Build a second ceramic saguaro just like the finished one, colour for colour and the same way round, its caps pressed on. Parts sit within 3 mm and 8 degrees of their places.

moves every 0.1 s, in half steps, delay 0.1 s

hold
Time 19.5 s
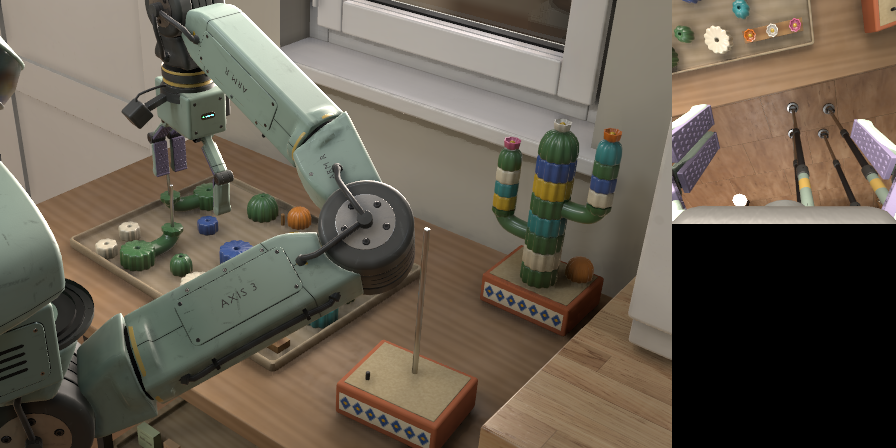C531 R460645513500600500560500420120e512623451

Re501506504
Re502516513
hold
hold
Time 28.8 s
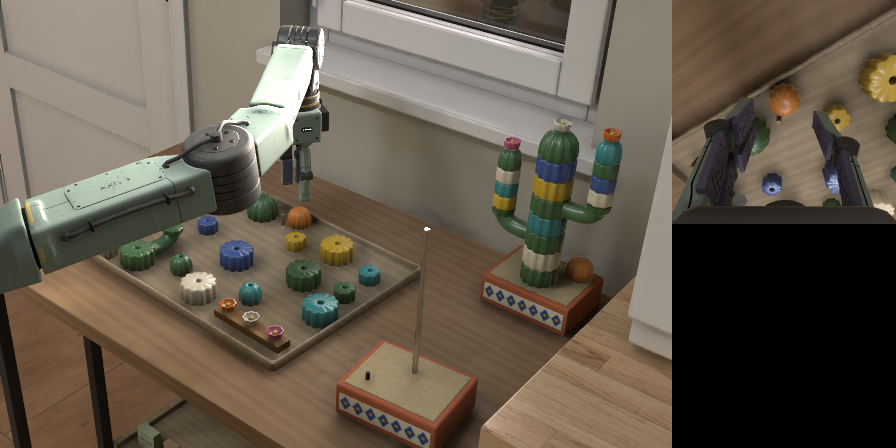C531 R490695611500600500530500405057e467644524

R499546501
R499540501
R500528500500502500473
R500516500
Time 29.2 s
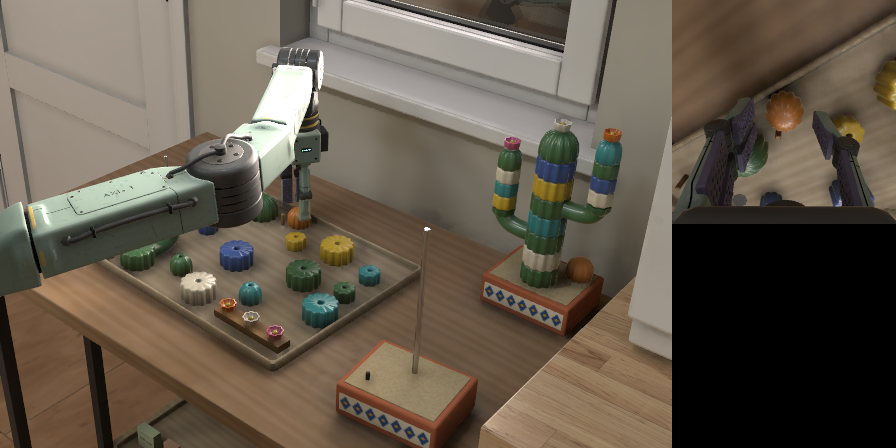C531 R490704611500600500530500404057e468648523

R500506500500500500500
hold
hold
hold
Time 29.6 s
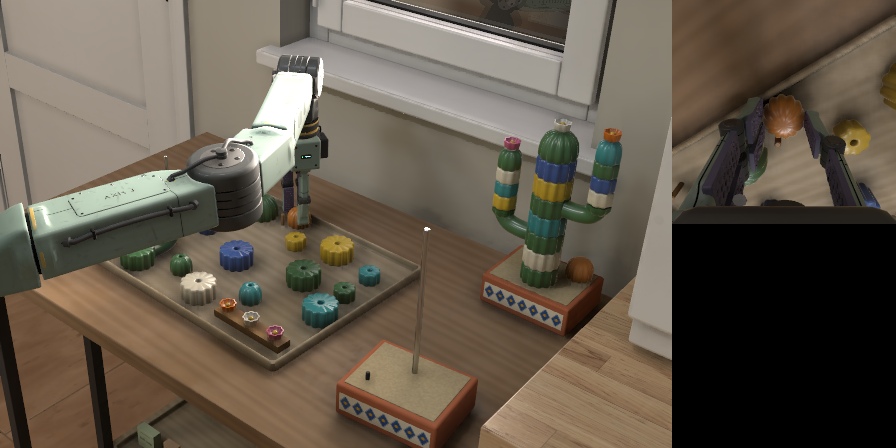C531 R490705611500600500529500404039e468649523

hold
hold
R502484491
R503468479
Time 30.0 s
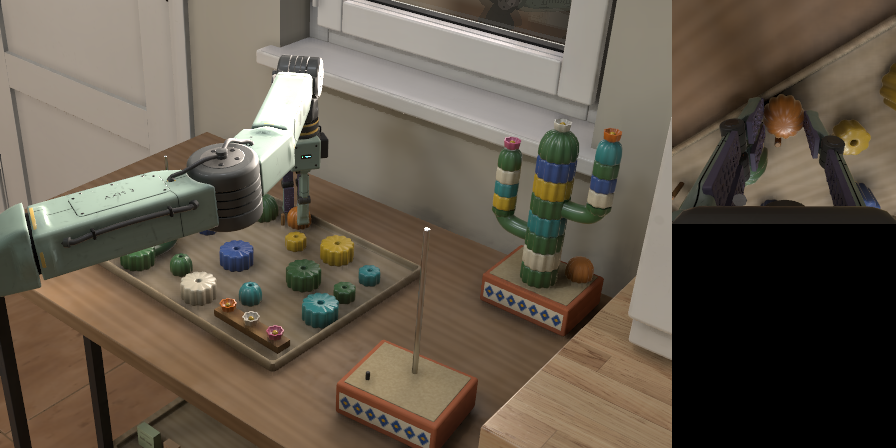C531 R490705611500600500529500404038e468648523

R509458454
R515460430
R521466414e528488415
R521472405e526496411
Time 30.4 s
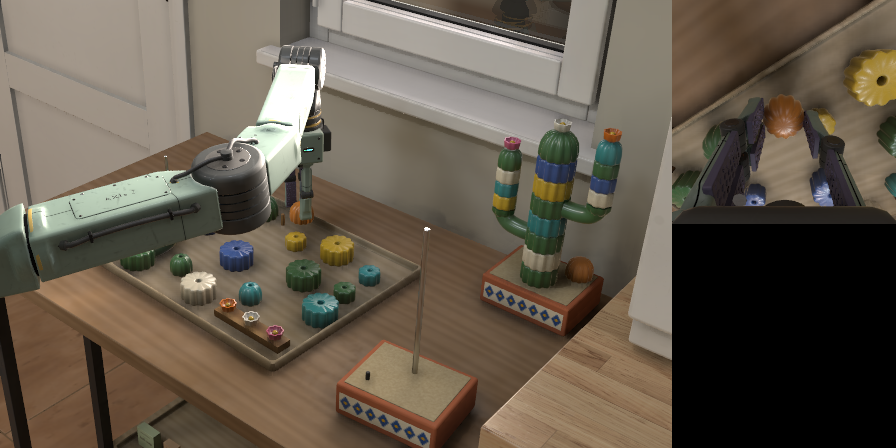C531 R492697599501600500529500404038e474644509

R522478401499498501500
R523482400
R522484398
R520486400
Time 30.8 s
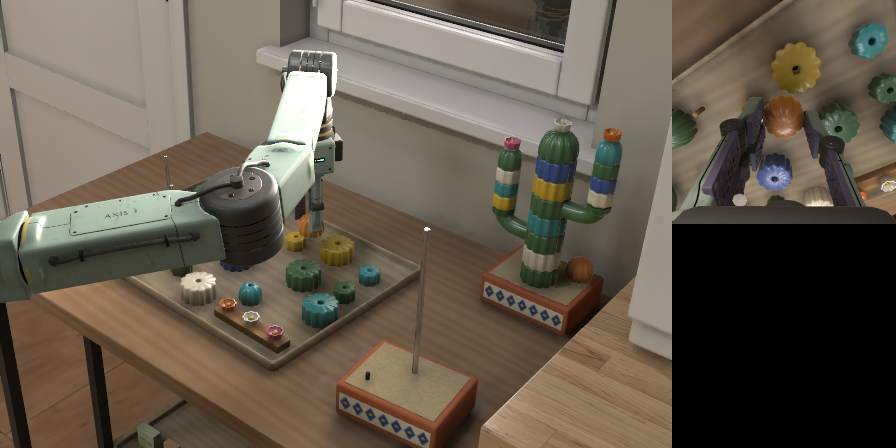C531 R497692578500600501530501405038e477643488

R523488397
R523490397
R523490400
R523492400
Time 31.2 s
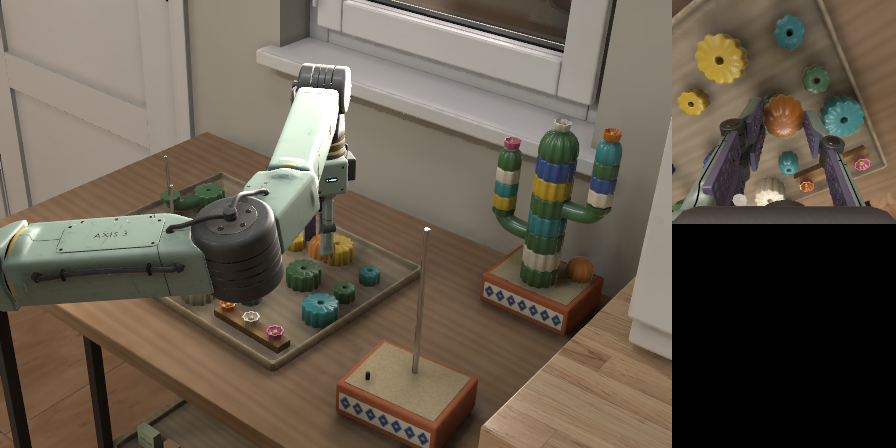C531 R501690556500600501530500405038e476643468

R522492398499498501500
R520492400
R522492398e467472420
R523492400e465470425
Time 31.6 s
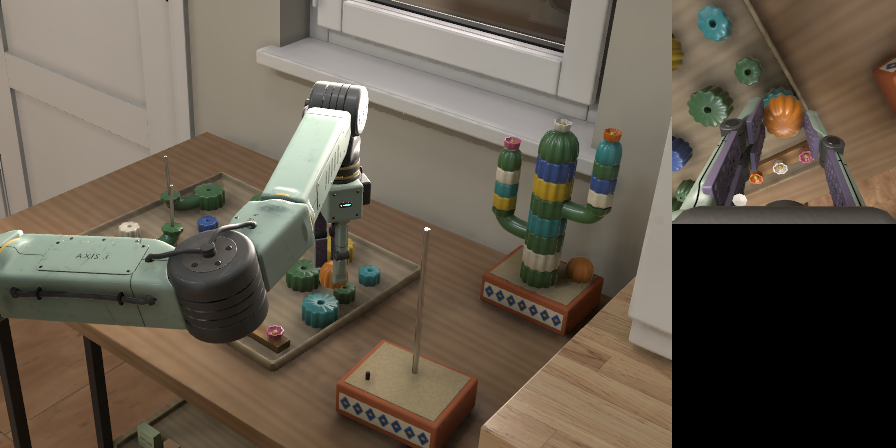C531 R506688535500600501531501405038e471641450

R522490398
R523492400
R522492401
R521492405
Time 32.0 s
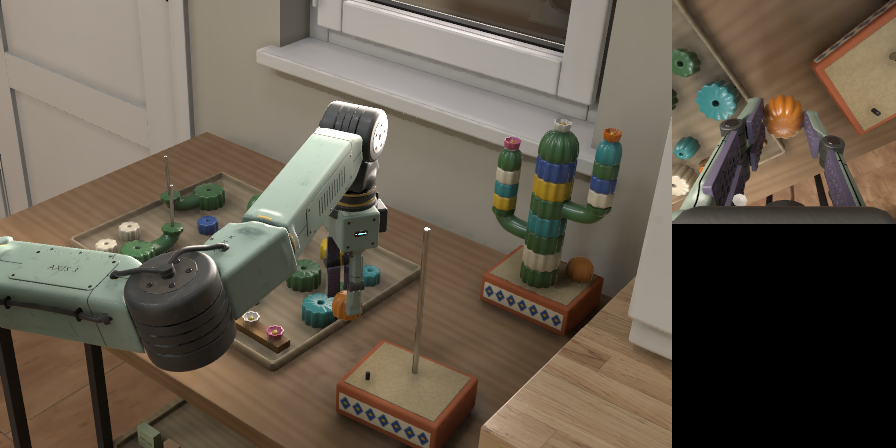C531 R511686513500600501531501405038e463640435

R517494421497498500500
R514496440
R508498467
hold
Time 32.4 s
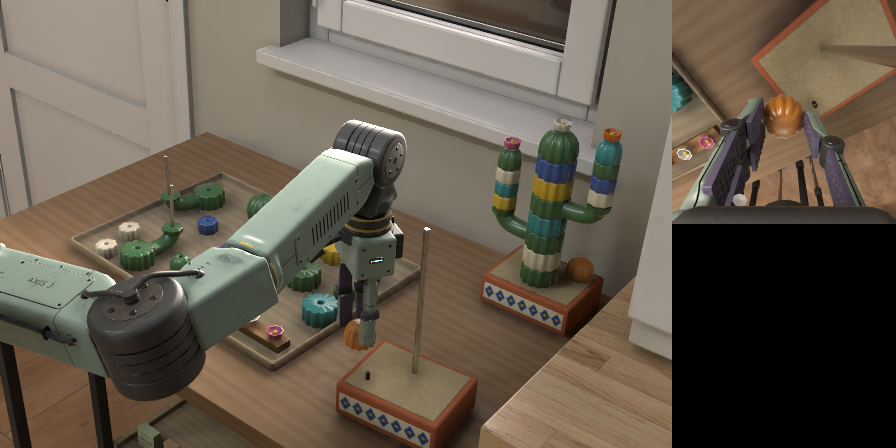C531 R514685498500600500532500405038e459640429

R500500500
hold
R500502497
R505506483
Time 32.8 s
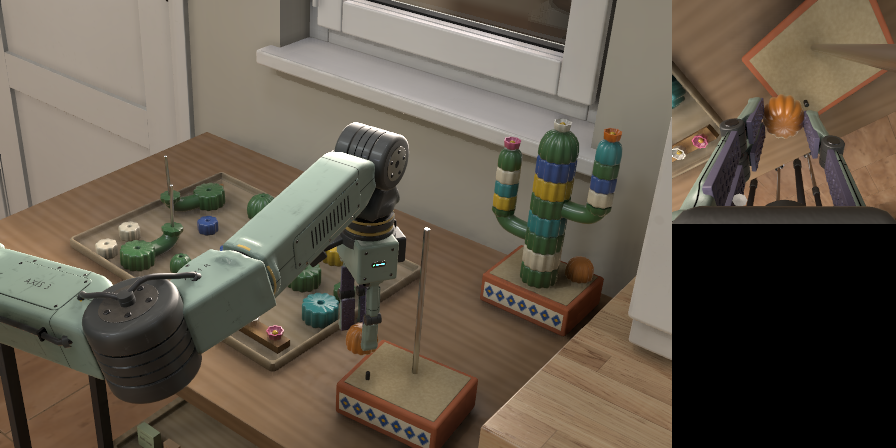C531 R515685497500600499532499405038e459640429

R511512470
R511516467
R507520477
R504518487500502500500
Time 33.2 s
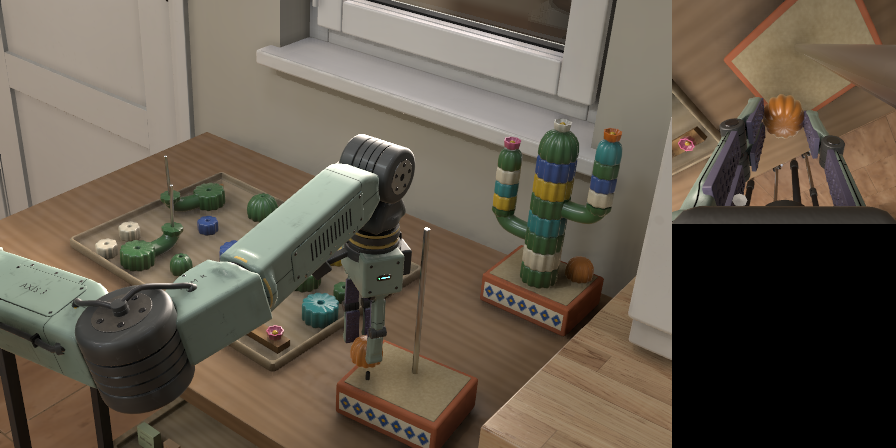C531 R516688492500600499532500405038e457642426

R501516496
R500512500
R500512500
R500508500
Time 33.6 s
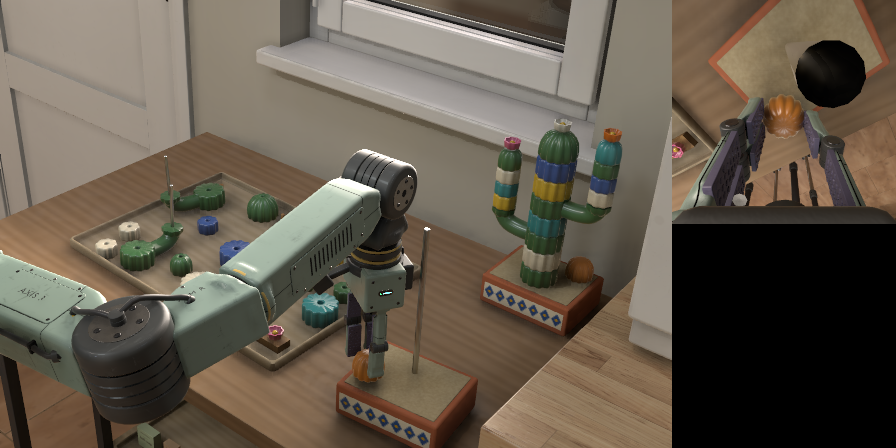C531 R517691491500600500531500405038e456643425

hold
hold
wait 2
R500504500
R500508500
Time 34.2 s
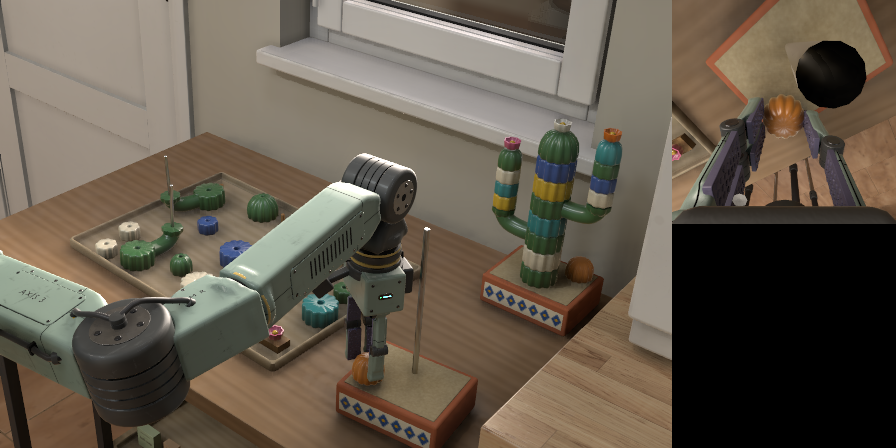C531 R517692490500600500531500405038e456644425

R500510500
R500508500
hold
R501508501
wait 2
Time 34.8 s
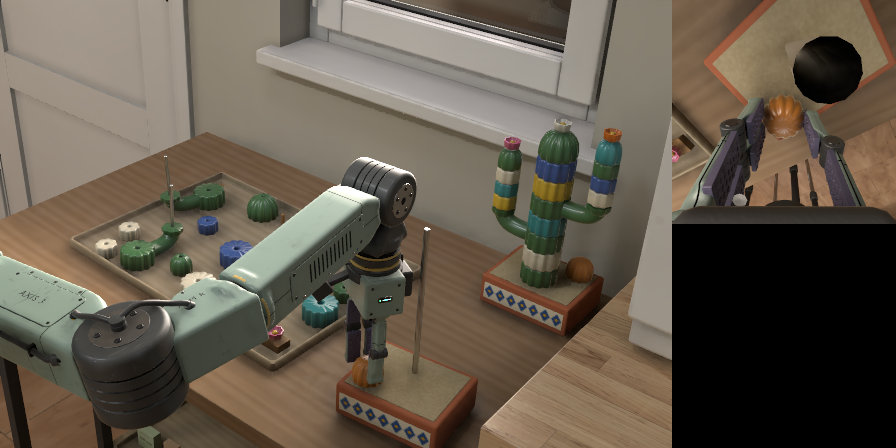C531 R517693490500600500531500405038e456644425

R501506501500500500518
R501502501
hold
hold
hold
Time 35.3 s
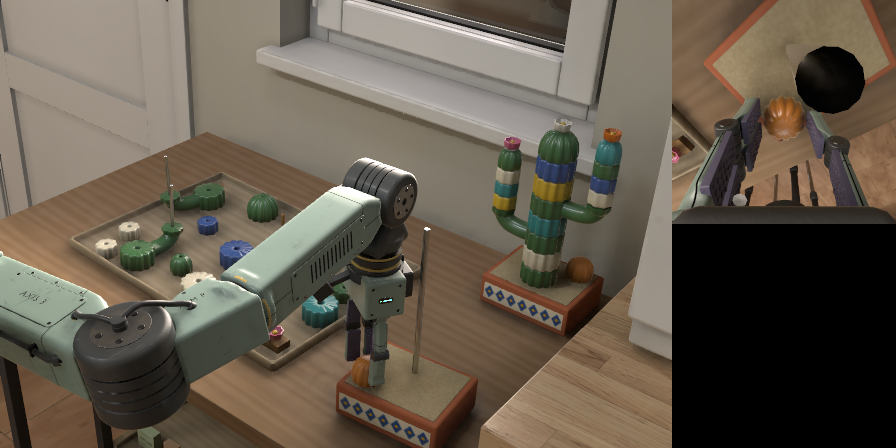C531 R517693491500600500531500405049e457644425

hold
hold
hold
R484486499
R467470500501500499513
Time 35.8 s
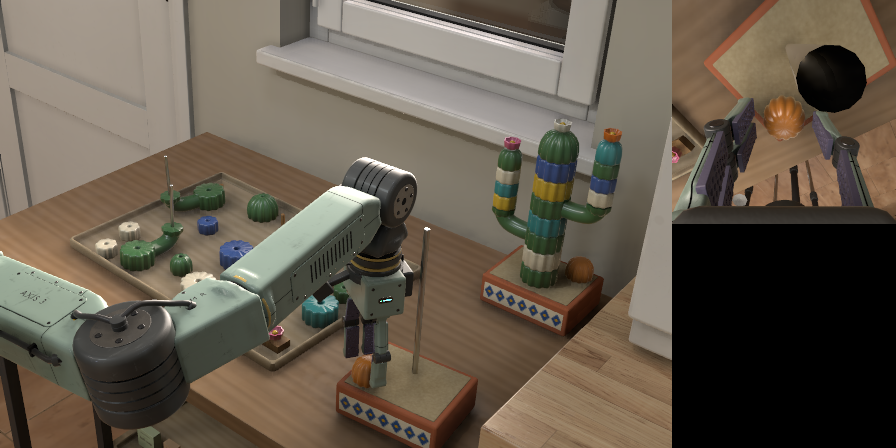C531 R516692491500600500531500405056e456644424

R455460511501502493500
R453462528502504489500
R453472558505506486500
R456480582506508484500
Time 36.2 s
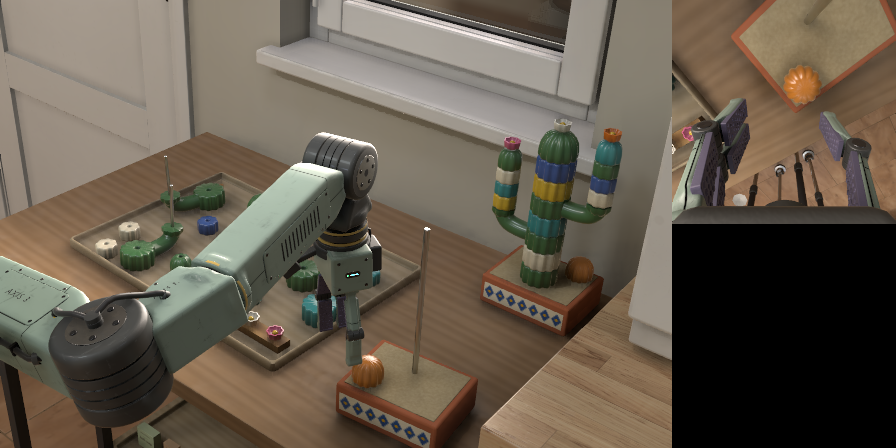C531 R507685495506600501529499404069e453641421

R464492594505510483500
R470500602505510483500
R477508606506508481500
R483512606506508481500
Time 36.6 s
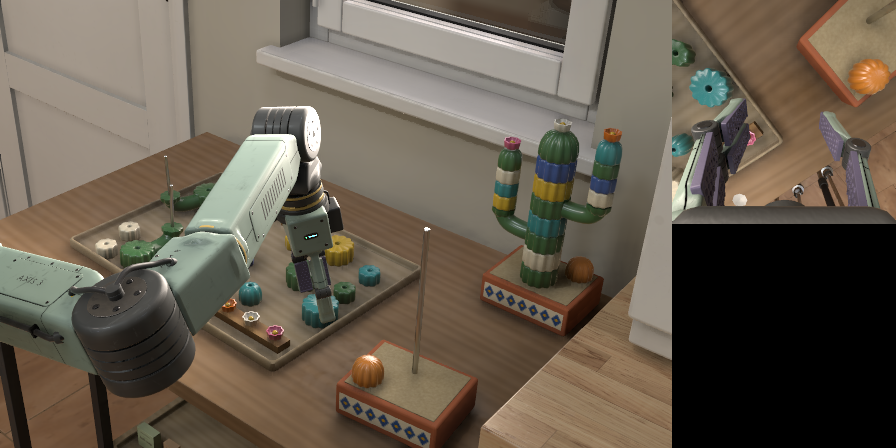C531 R499684518521598504521499402069e459636430

R483514609505508480500
R486516606505508480500
R484516607505508480500
R486516603505508480500
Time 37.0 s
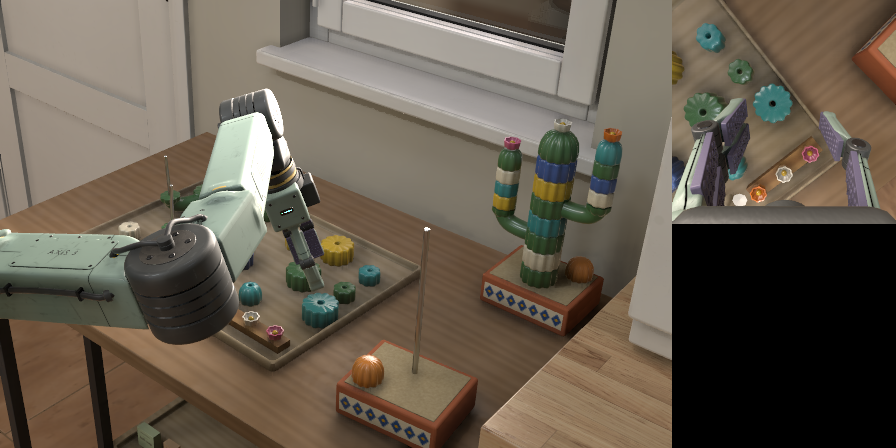C531 R496687541536593505515499401069e468633448

R487518601503508481500
R488520591502508483500
R490520571502506486500
R494516548502504489500e511510553
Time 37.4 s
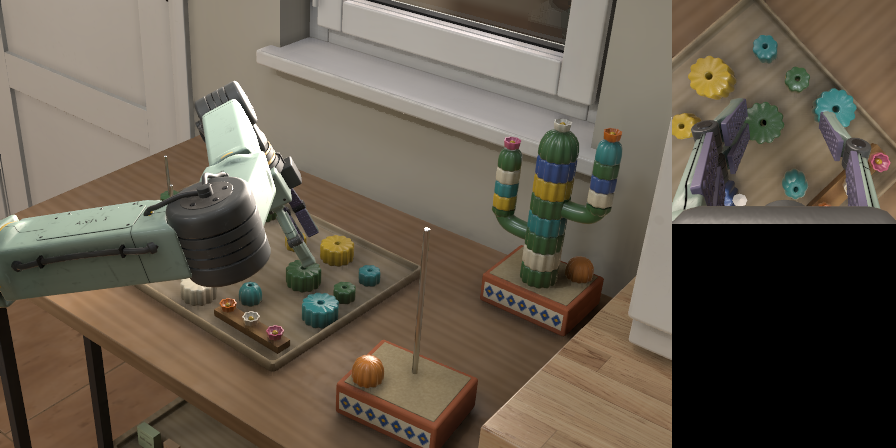C531 R493692561547588503509499400069e474631469

R498510523
R500504508
hold
hold
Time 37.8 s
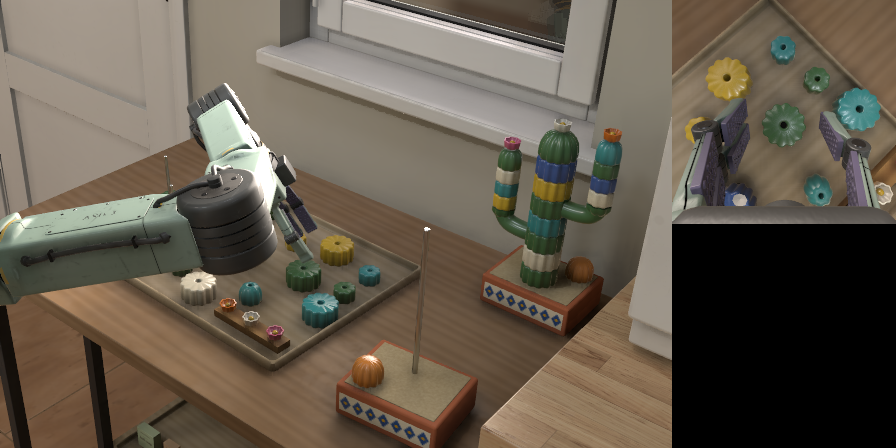C531 R492693564550587504508499400069e475632473

R501518499
R501536499
R500548500
R500550500
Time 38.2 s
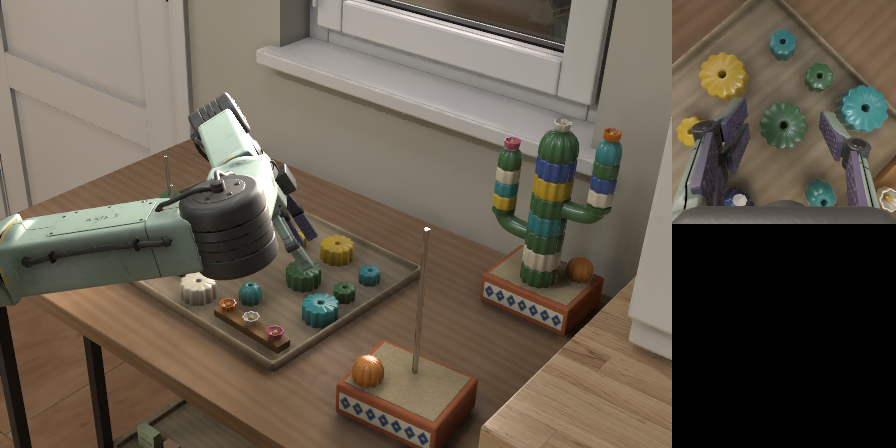C531 R493699564550587504508500400069e475635473

R500542500
R500528500501500499479
R500516500
hold
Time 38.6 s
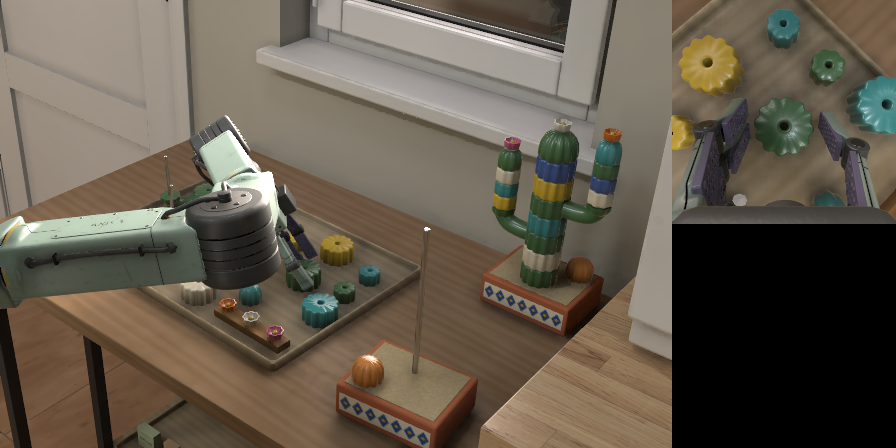C531 R493706564550586504508500400066e476638474

hold
hold
R503480494
R506458487500500500494
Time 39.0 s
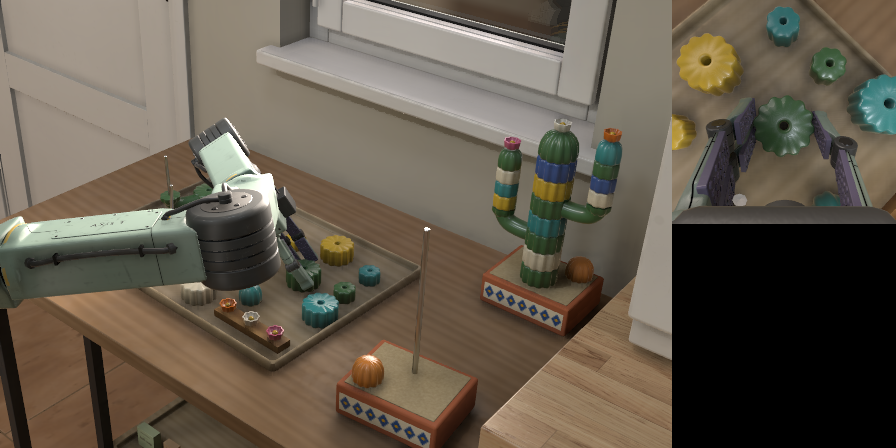C531 R493705564550586504508500400054e476638473

R516436474
R523424459e485470451
R531418447
R534422439
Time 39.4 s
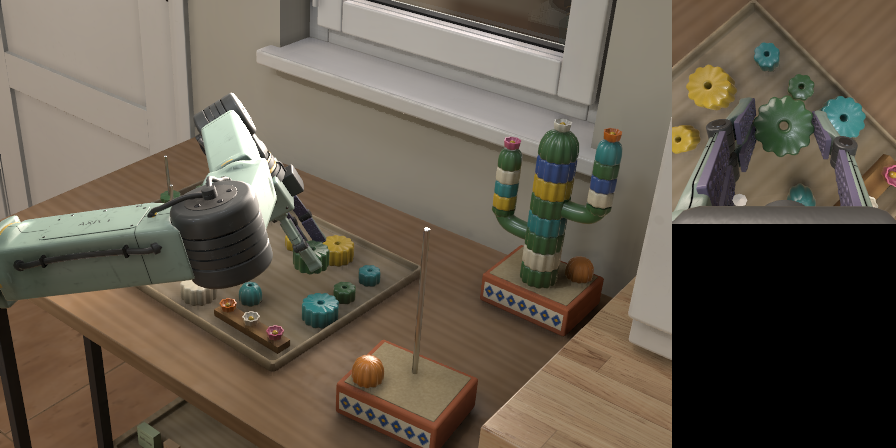C531 R497690556550586504508500400054e473631463

R536424436
R536426436
R538426434
R539428433
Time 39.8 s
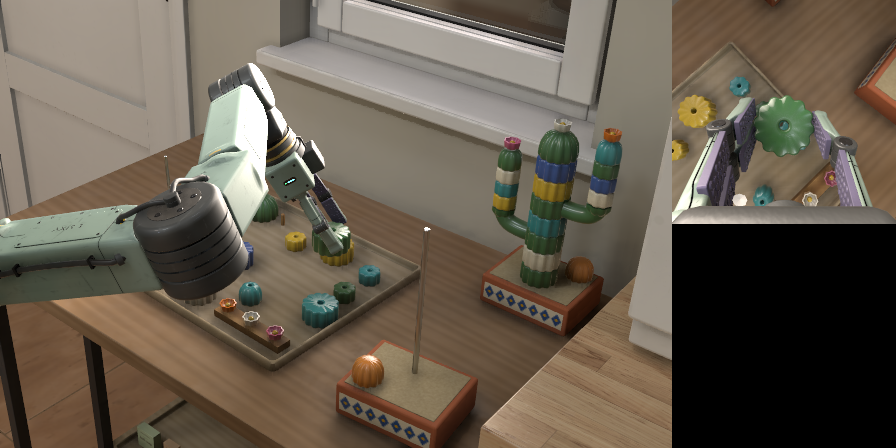C531 R504675543550586504508500400054e468626452

R539430433
R539430430500502500500
R539432430
R540430429
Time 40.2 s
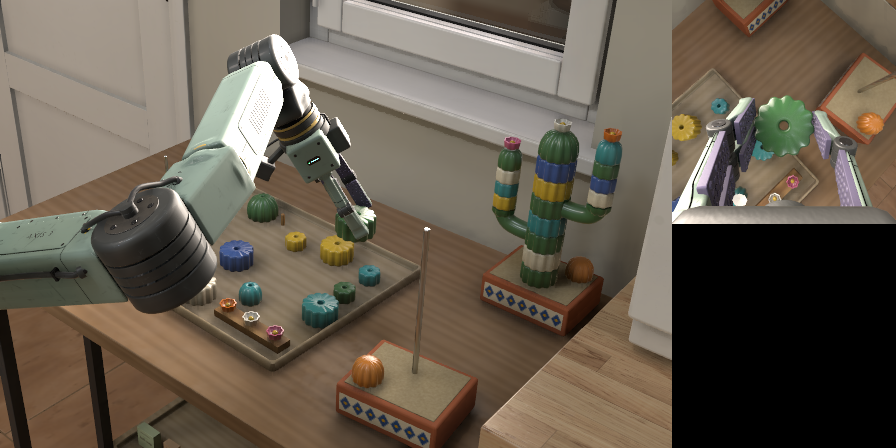C531 R514658527550587505508501400054e459621438

R540432429e476492470
R540430429499502499500e479492476
R539432433
R539432433
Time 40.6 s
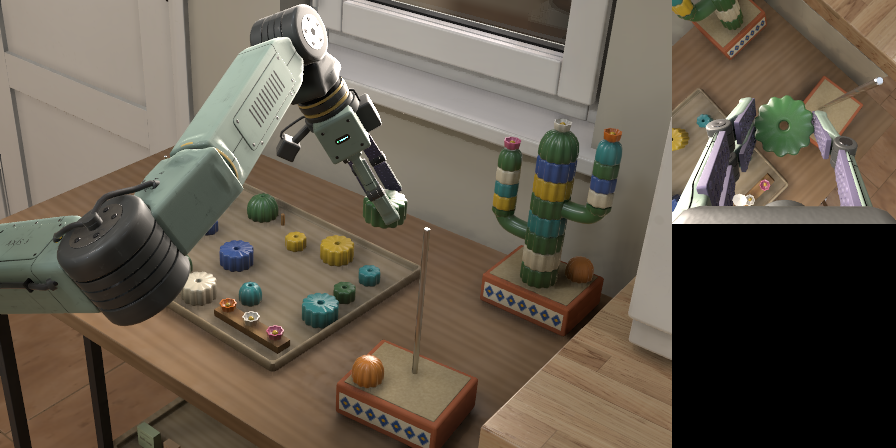C531 R522643511550587504507500400054e454620432

R539434433
R538436434e494498495
R532446443e506512500
R525460455e507508501
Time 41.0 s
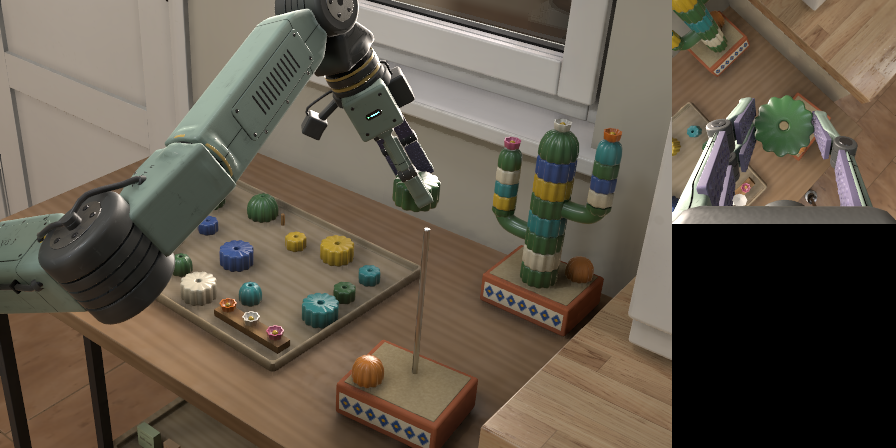C531 R530630497550587504507501400054e452619431

R513480477
hold
hold
hold
